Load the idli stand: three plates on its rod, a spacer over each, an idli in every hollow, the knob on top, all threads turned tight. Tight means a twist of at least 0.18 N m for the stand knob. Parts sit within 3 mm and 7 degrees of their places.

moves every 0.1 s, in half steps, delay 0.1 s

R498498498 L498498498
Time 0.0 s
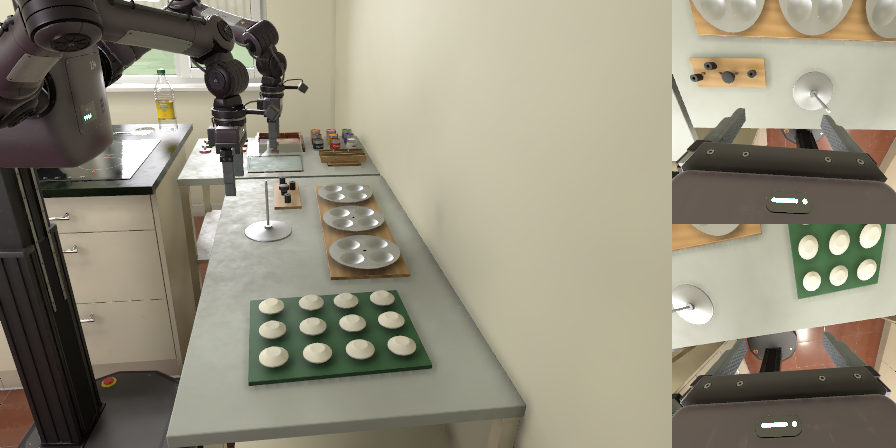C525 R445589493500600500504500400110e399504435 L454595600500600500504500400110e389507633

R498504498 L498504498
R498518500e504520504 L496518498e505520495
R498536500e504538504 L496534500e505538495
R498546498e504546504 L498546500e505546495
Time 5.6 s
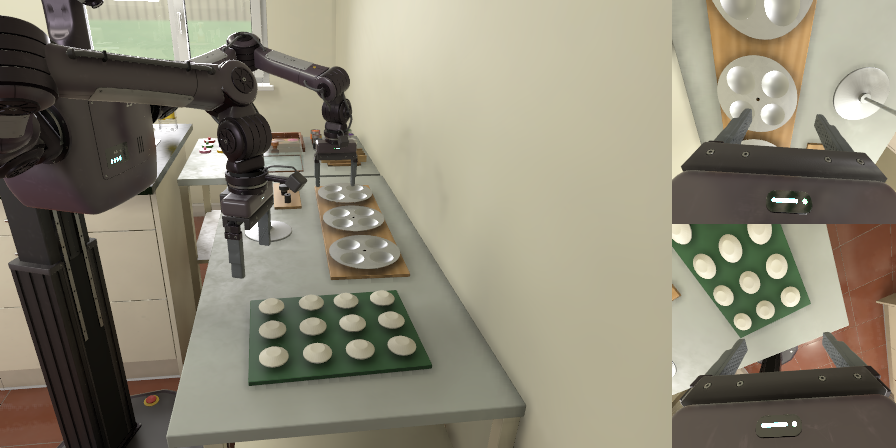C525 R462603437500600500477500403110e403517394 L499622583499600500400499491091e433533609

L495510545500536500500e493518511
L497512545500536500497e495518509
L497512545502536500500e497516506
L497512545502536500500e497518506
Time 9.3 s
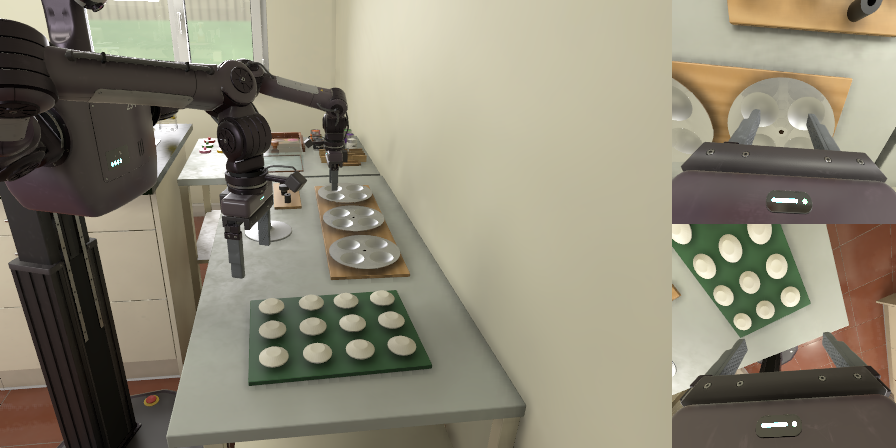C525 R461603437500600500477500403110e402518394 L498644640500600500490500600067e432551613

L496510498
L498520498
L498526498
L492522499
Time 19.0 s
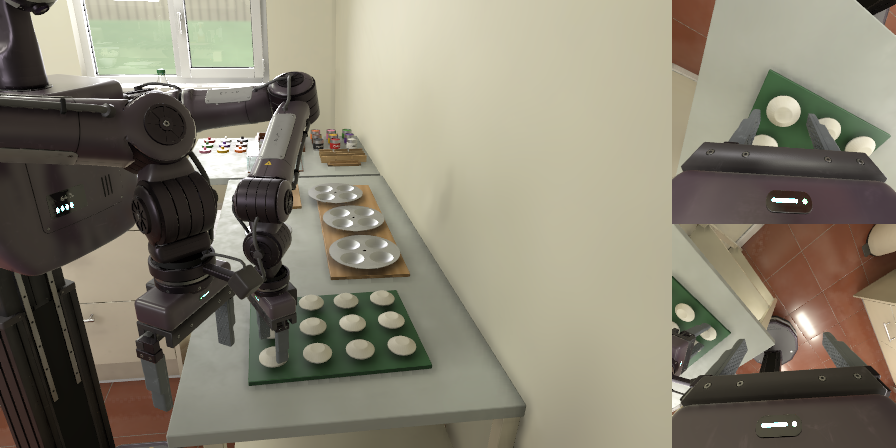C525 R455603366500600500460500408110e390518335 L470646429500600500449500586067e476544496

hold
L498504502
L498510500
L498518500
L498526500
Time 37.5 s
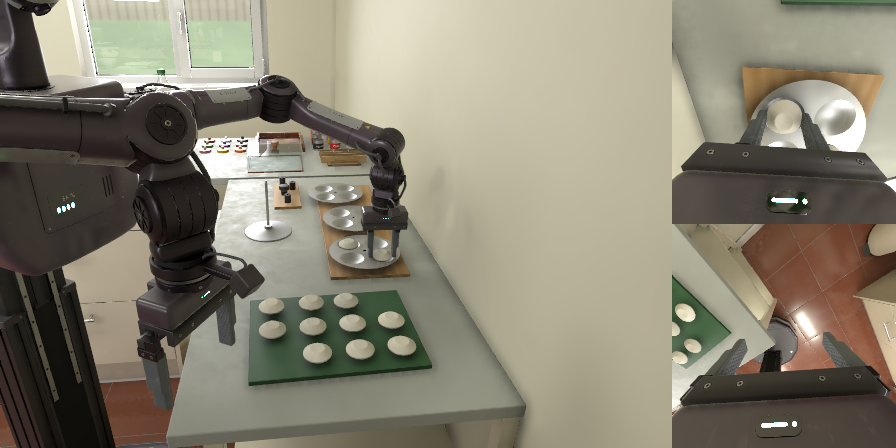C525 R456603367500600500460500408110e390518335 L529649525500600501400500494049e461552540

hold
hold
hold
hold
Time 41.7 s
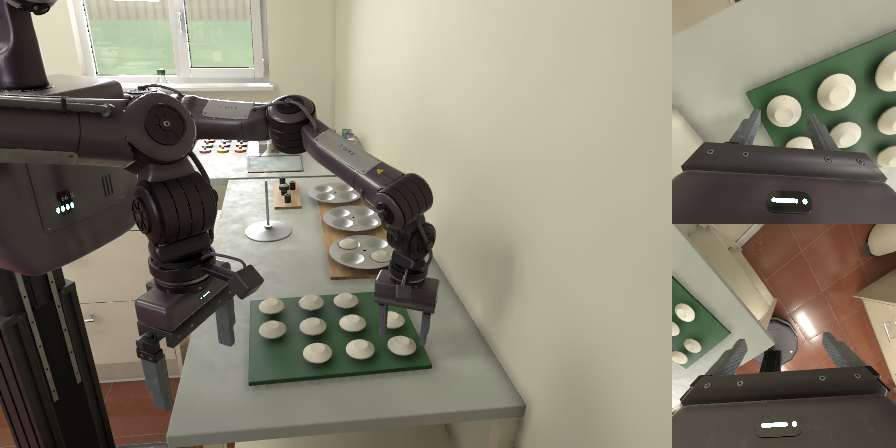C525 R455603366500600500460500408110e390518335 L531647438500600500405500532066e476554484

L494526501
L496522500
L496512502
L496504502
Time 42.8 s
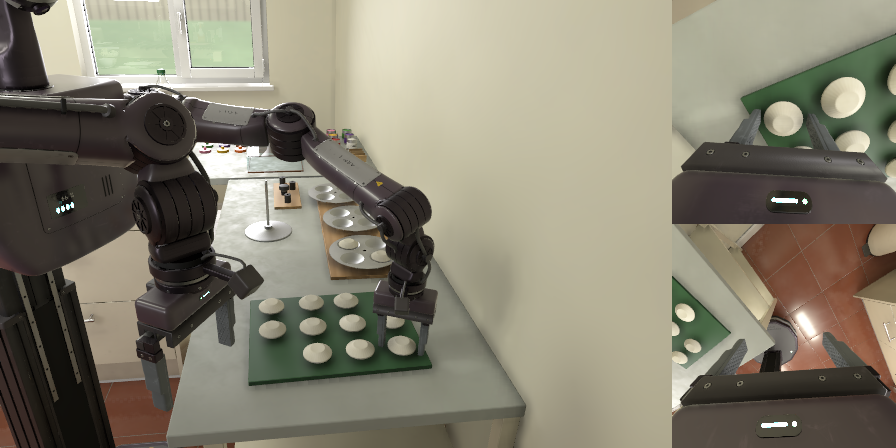C525 R455603366500600500460500408110e390518335 L530652438500600500405500532066e475557482

hold
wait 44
L496496502
L496494502
L496486502
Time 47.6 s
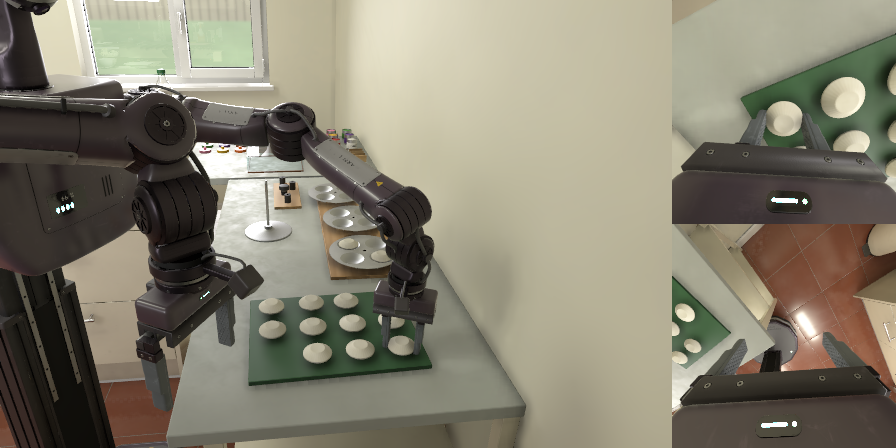C525 R455603366500600500460500408110e390518335 L530652438500600500405500532049e475557482

L496468502
L495450509
L494446537500502500500
L494452567
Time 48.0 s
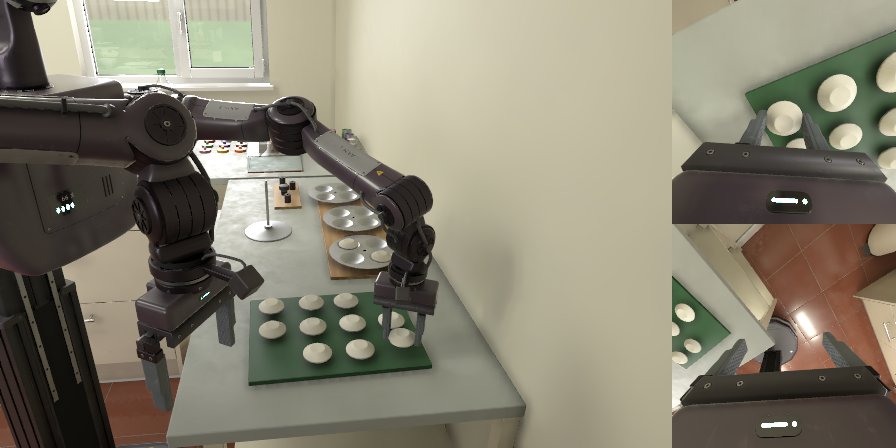C525 R455603366500600500460500408110e390518335 L530646438500600500405500532049e476553485

L493470593500504500500
L492488608500506500500
L493498614500506502500
L495498611500504502500e485492576
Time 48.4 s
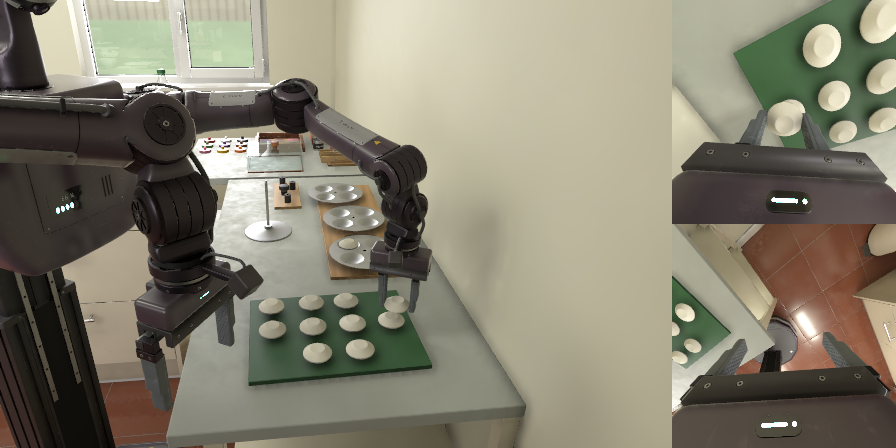C525 R455603367500600500460500408110e390518335 L529639457501600500406501535049e476548504

L495496609500504500500e480490573
L492496608500506500500e478494567
L492496608e475498563
L493496610500504500500e474502557
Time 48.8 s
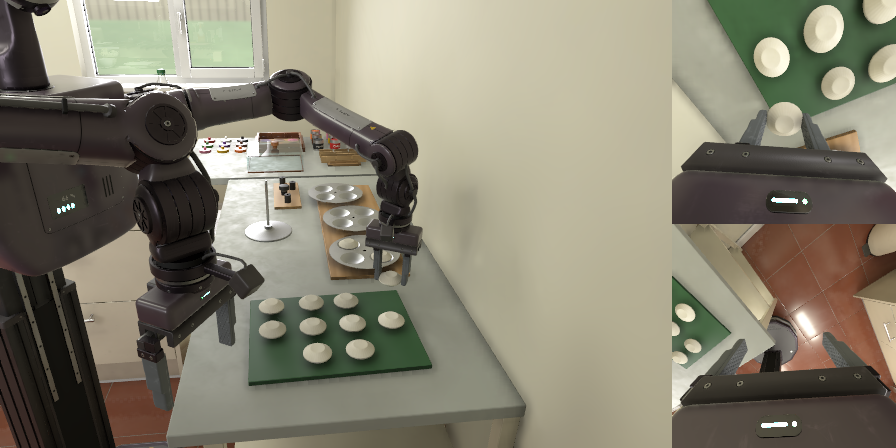C525 R455603367500600500460500408110e390518335 L529639481500600500408500539049e471546522

L495496609502506500500e474502551
L494498607502506500500e473500545
L494496607500504500500
L492494608500504500500
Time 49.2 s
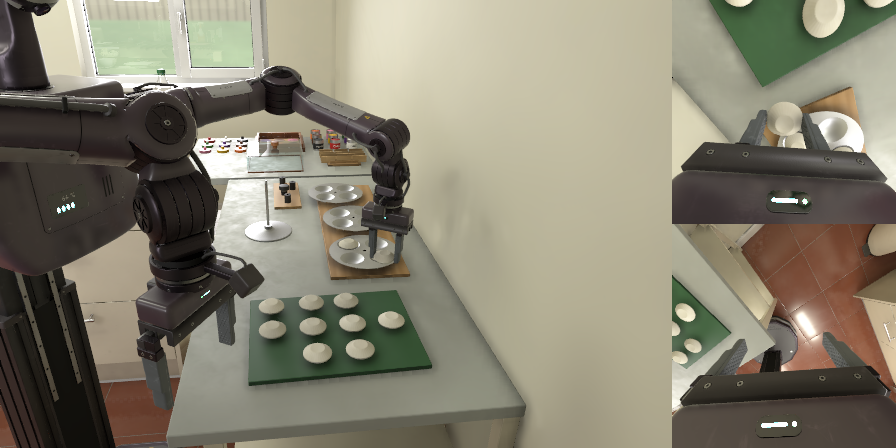C525 R455603367500600500460500408110e390518335 L528639505500600500409500543049e464546536

L492494608500504500500
L494496607502504500500
L494496603502506500500
L493498595
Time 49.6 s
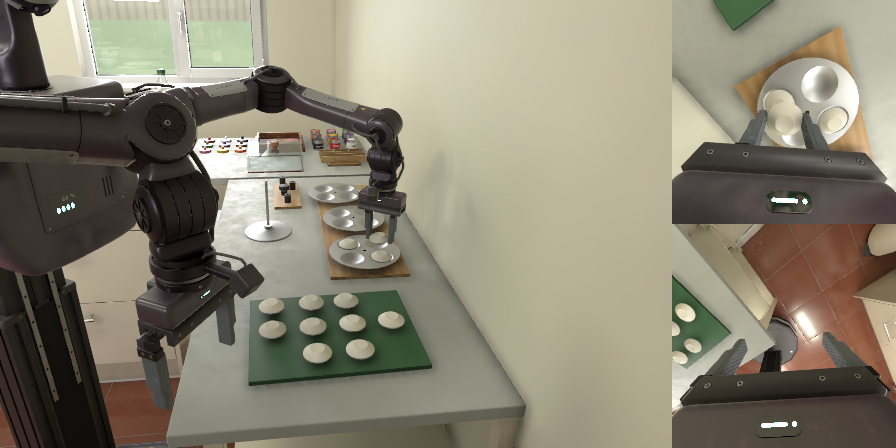C525 R455603367500600500460500408110e390518335 L527638529500600500411500545049e458547544

L496514565500502500500
L496528533
L497524508
L498516500
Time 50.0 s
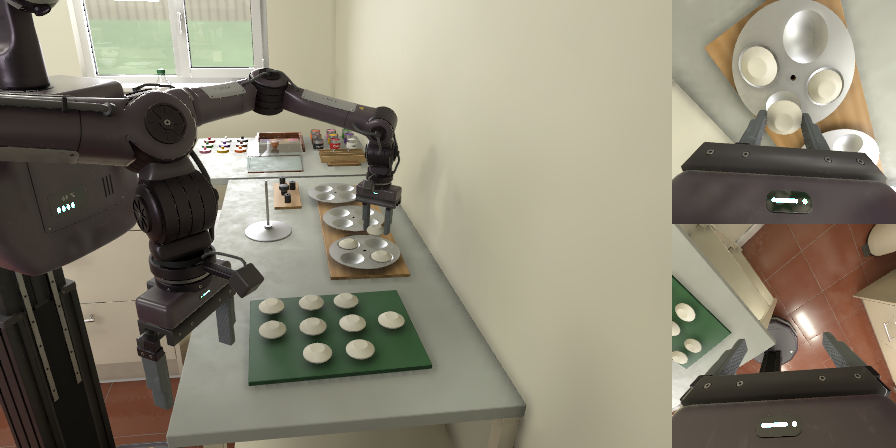C525 R455603367500600500460500408110e390518335 L527641544500600500412500547049e456549547

L496508498
hold
hold
L498498498
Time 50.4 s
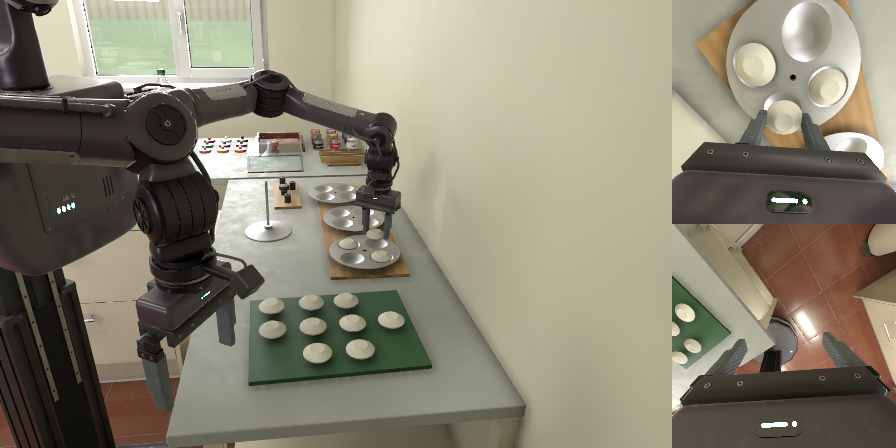C525 R455603367500600500460500408110e390518335 L527644544500600500412500547049e456550546

hold
hold
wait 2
L496496496
hold
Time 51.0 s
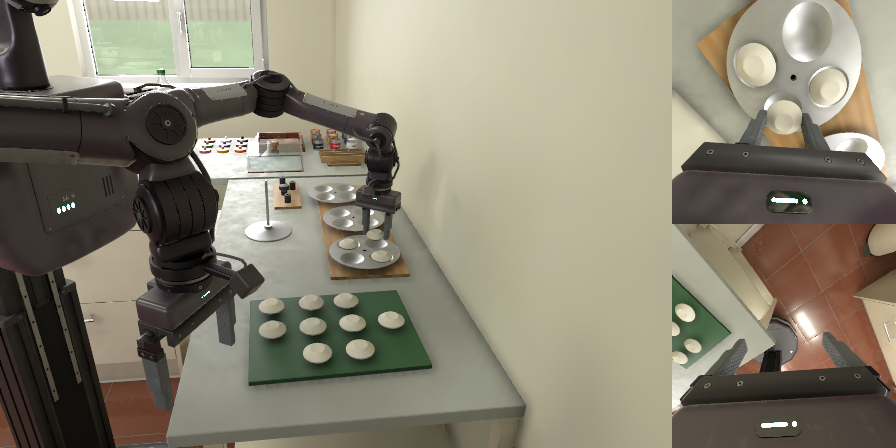C525 R456603367500600500460500408110e390518335 L527644544500600500412500547049e456550546

hold
hold
L498500498
L498506500
L498516500
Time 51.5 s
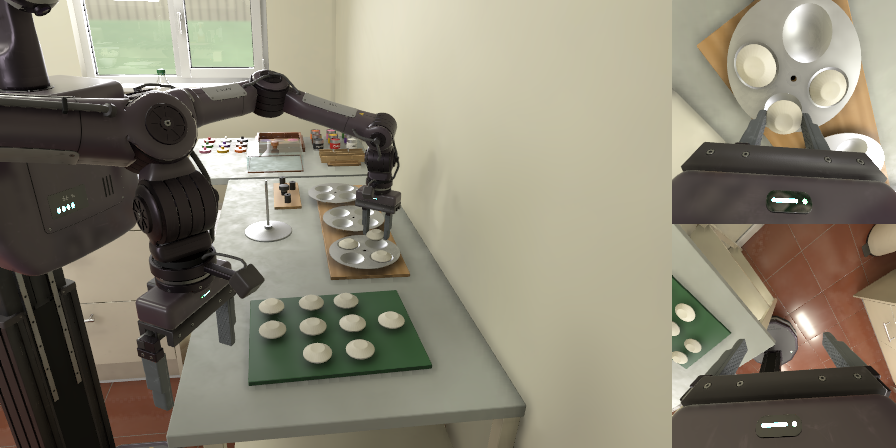C525 R455603367500600500460500408110e390518335 L527644544500600500412500547049e456550546

L498522500
L498518500
L498510498500502498514
hold
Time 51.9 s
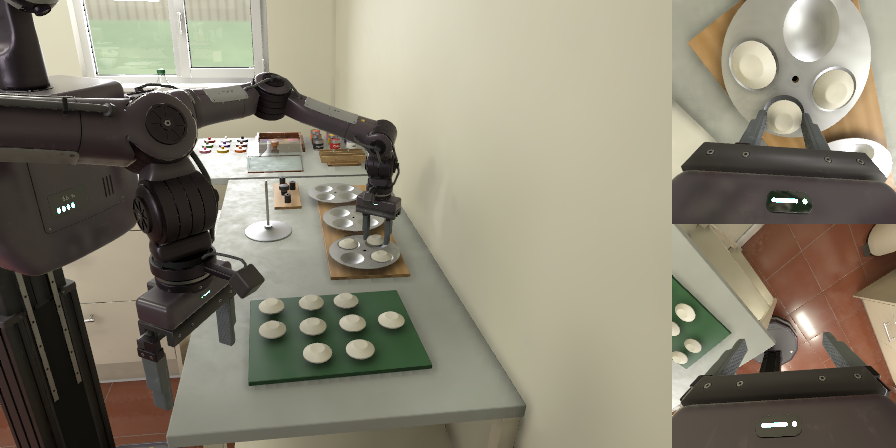C525 R456603367500600500460500408110e390518335 L527649544500600500412500547049e457552545

hold
hold
hold
hold
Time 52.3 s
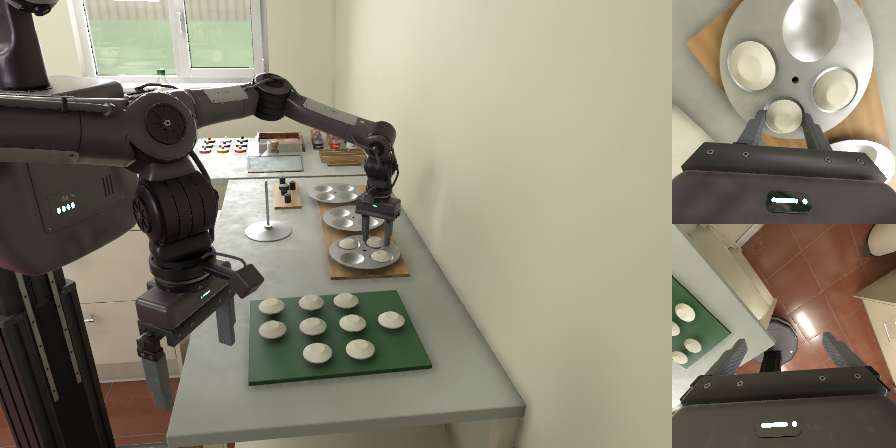C525 R455603367500600500460500408110e390518335 L527649544500600500412500548060e457552546

hold
L496494500
L496486498
L498466496
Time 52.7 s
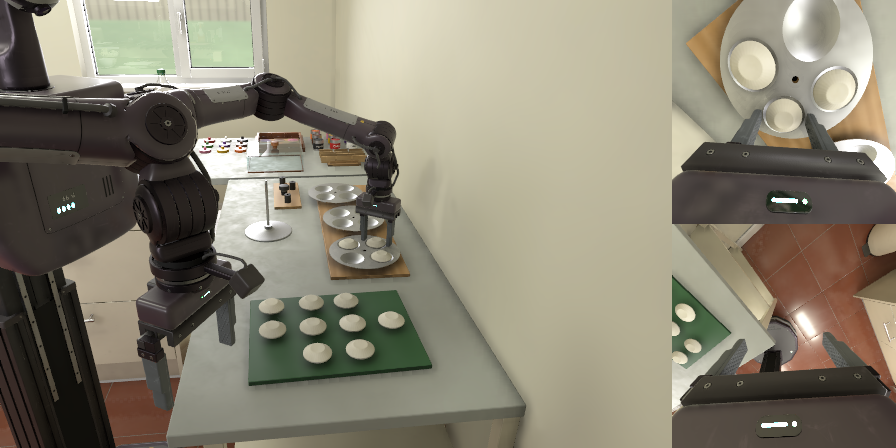C525 R456603367500600500460500408110e390518335 L527649544500600500412500548063e457552546

L496450486
L497454456500498500500
L497466424
L496482400
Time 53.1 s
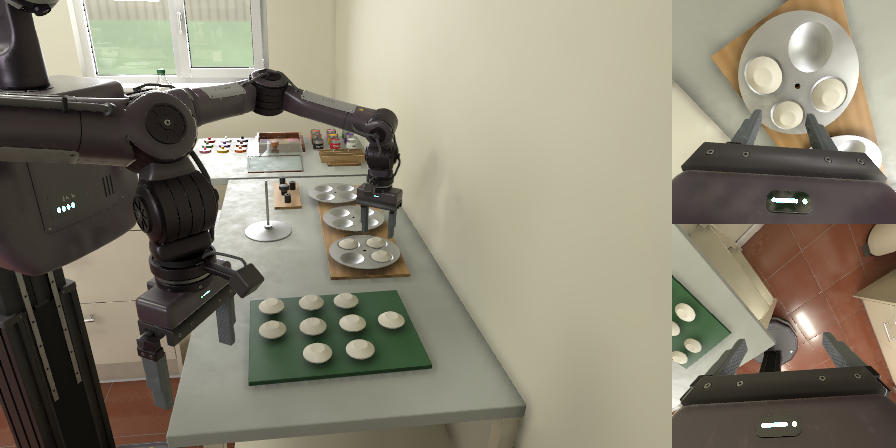C525 R455603367500600500460500408110e390518335 L527640538501600500412501547063e456549547

L497496390
L499502387500498500500
L497500390500498500503
L497498390
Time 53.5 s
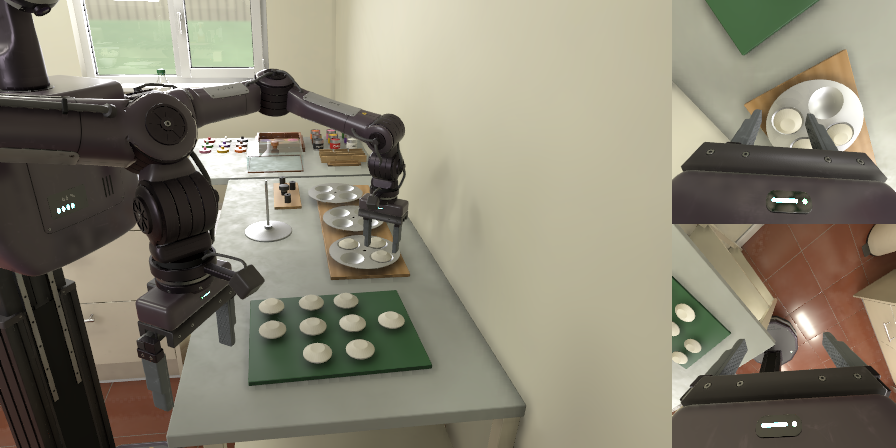C525 R456603367500600500460500408110e390518335 L527639514500600500412500547063e460549541

L497500390500498500500e537494441
L497500390e539494433
L497500390e536496429
L497500388e534502426
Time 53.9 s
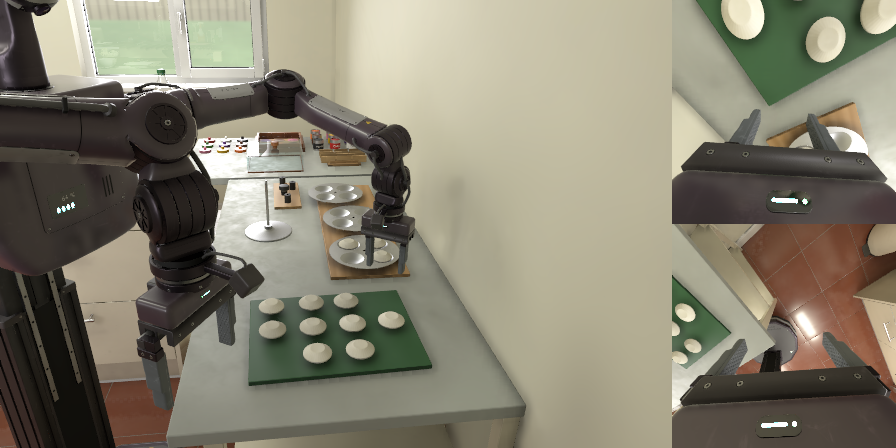C525 R456603367500600500460500408110e390518335 L527640490500600501411500546066e467548530

L497500390500498500500
L497500392
L497504402
L498516428
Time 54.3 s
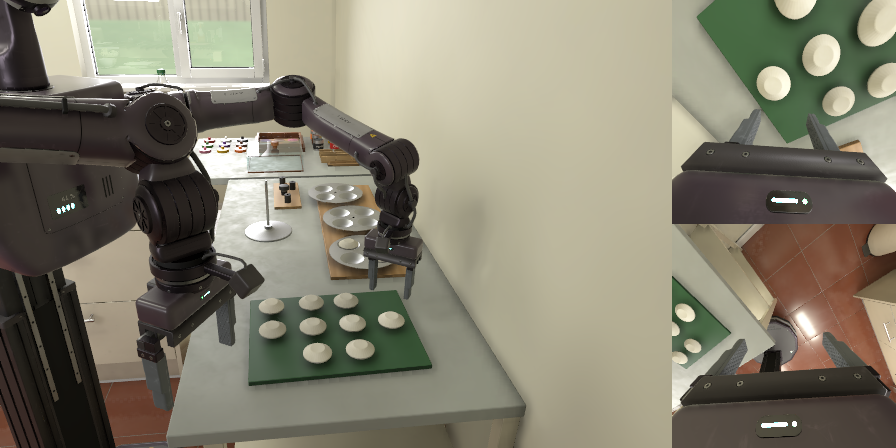C525 R456603367500600500460500408110e390518335 L528640466500600501411500545066e474548514

L497528460
L498524486
L498512498
L498504502
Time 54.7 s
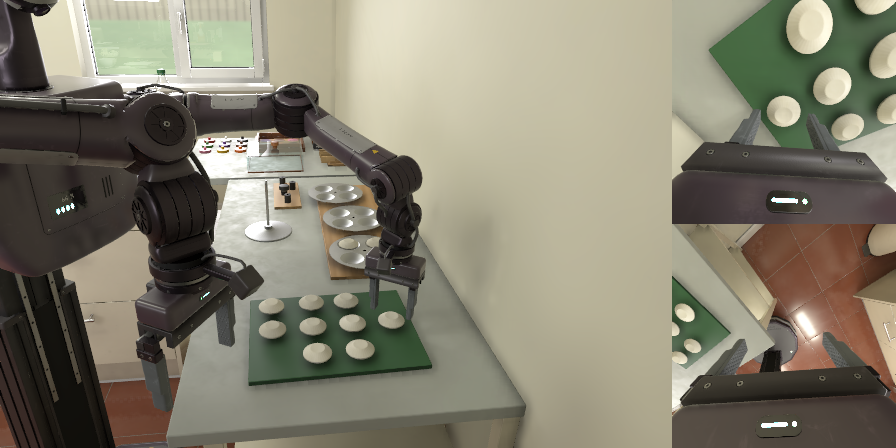C525 R455603366500600500460500408110e389518335 L528645458500600501411500545066e476551505

hold
L496498500
hold
hold
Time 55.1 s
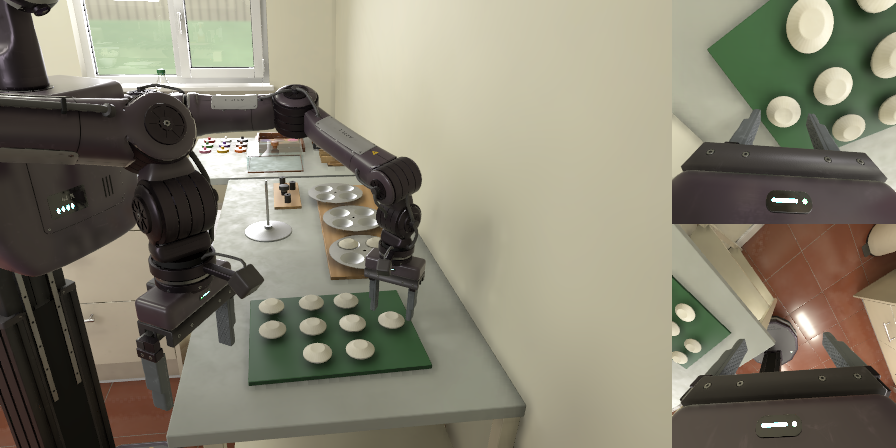C525 R455603367500600500460500408110e389518335 L527646458500600501411500545066e476552505

L498502502
L498508502
L496520500
L496526500
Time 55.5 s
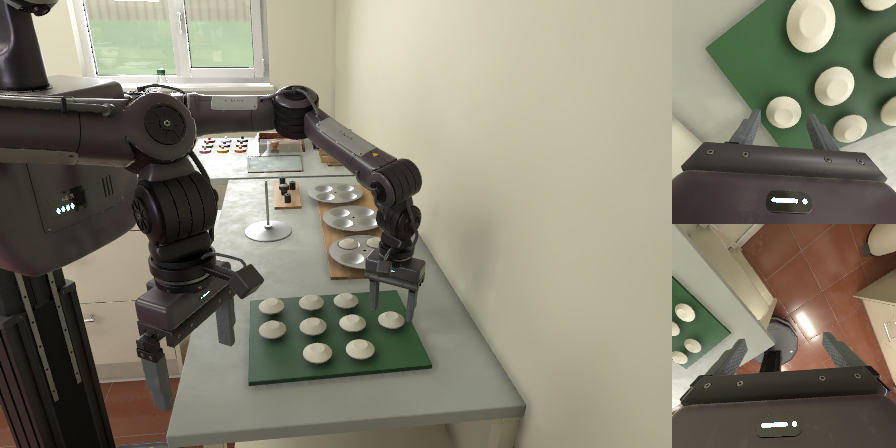C525 R455603367500600500460500408110e390518335 L528647458500600501411500545066e476552505

L498522500
L498512500
L496504500
hold
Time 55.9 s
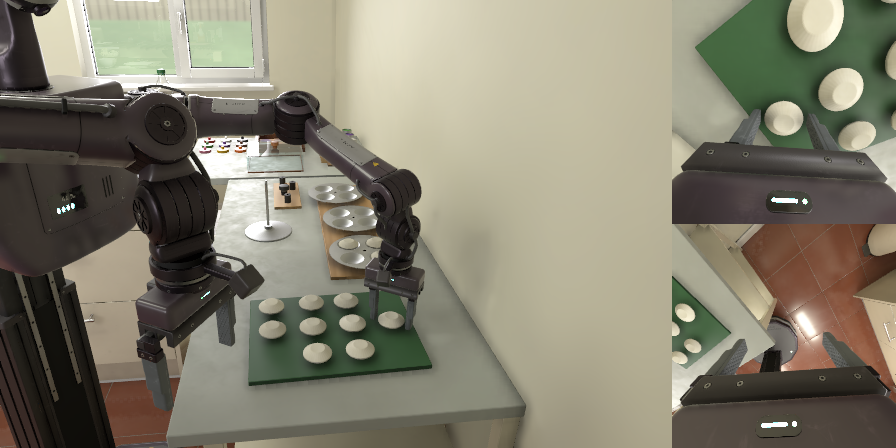C525 R455603367500600500460500408110e390518335 L528652458500600501411500545066e476555504

hold
L498498500498498500483
hold
L498498500500500500500
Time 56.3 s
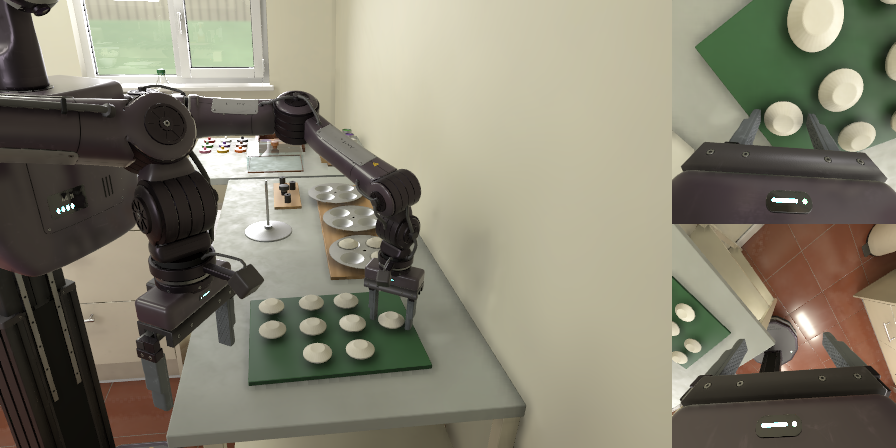C525 R455603367500600500460500408110e390518335 L528652458500600500410500544066e476555504

hold
hold
L496498500
hold
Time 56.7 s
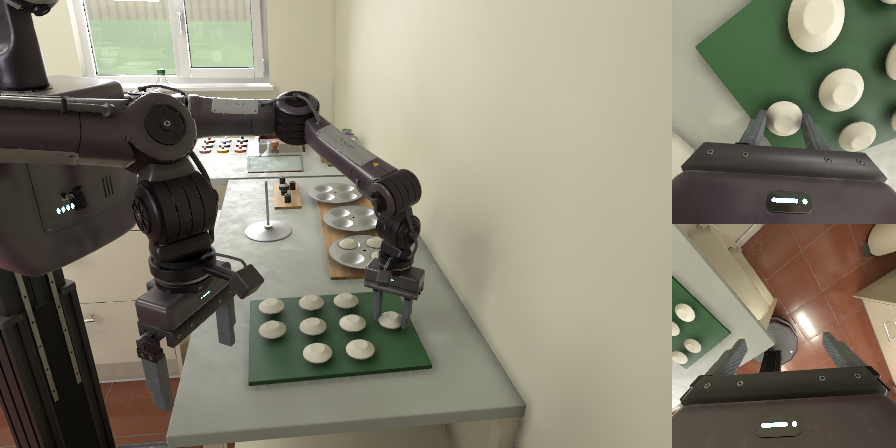C525 R455603366500600500460500408110e390518335 L528652458500600500410500544049e476555504

hold
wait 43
L496494500
L496486500
L498468502
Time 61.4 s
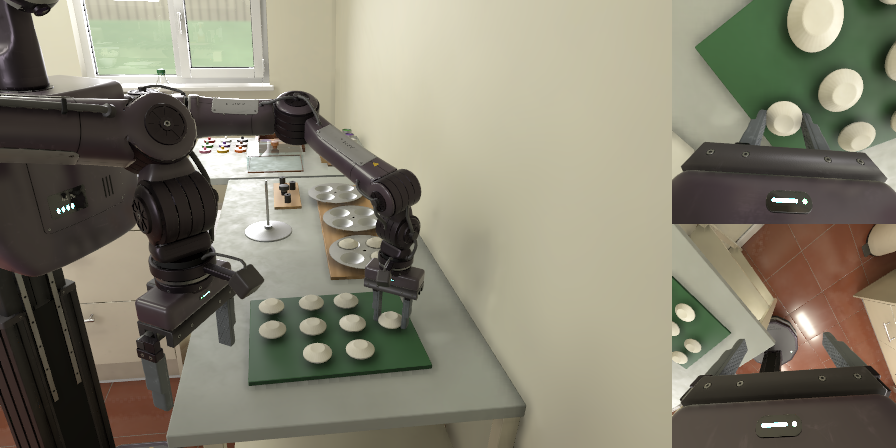C525 R455603367500600500460500408110e390518335 L527652458500600500410500544049e476555505

L495452507
L487446530
L482448556e488466552
L476468583e480466569
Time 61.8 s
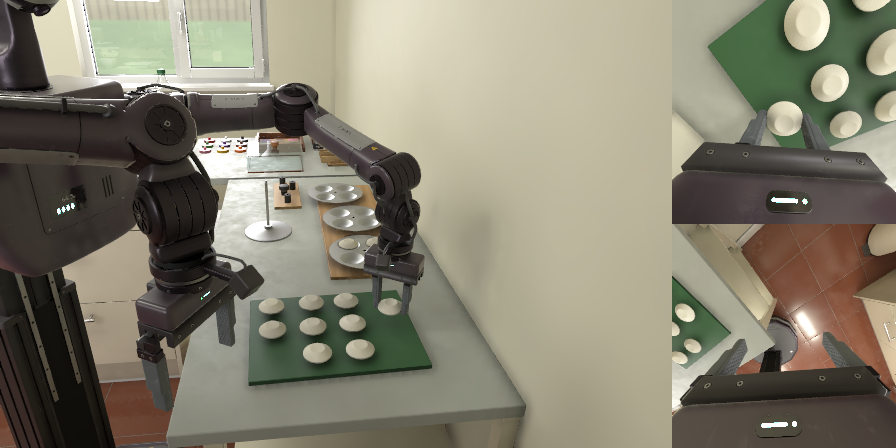C525 R455603366500600500460500408110e389518335 L527643460500600500410500544049e475551509

L469488600500498500500e473478578
L468498606
L468496604
L470496602
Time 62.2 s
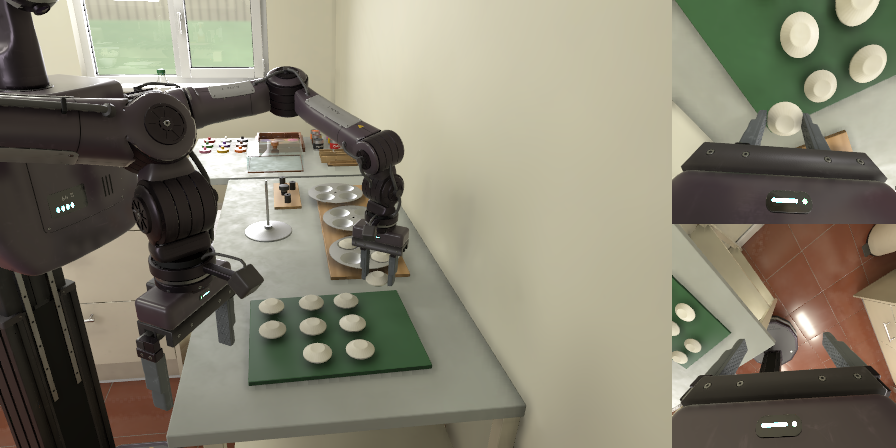C525 R455603367500600500460500408110e390518335 L521639481500600500410500544049e468545528

L470496602
L468496602
L467496600500498500500
L471498596
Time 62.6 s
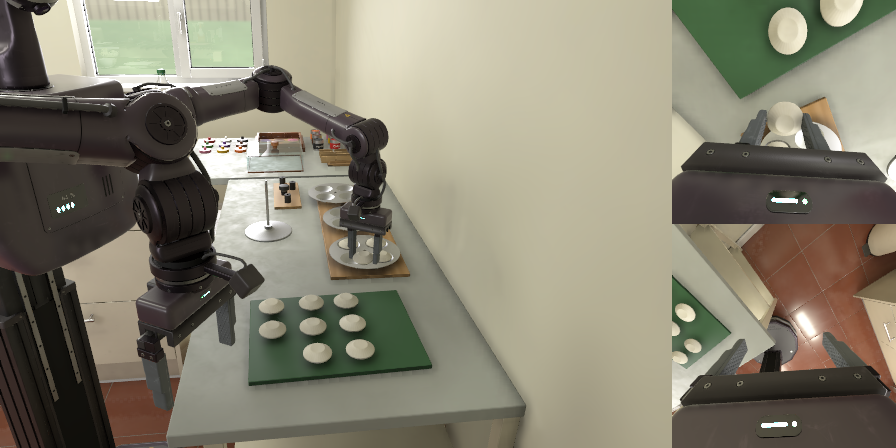C525 R456603367500600500460500408110e390518335 L515638504500600500410500544049e457547545

L474502588
L481516559
L489528529
L495524511
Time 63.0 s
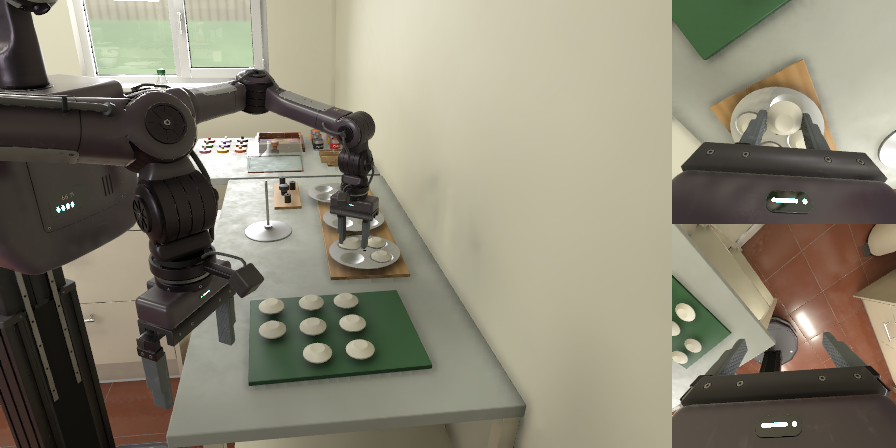C525 R455603367500600500460500408110e390518335 L510640522500600499410501543049e447551555

L498514502
hold
hold
L496496498
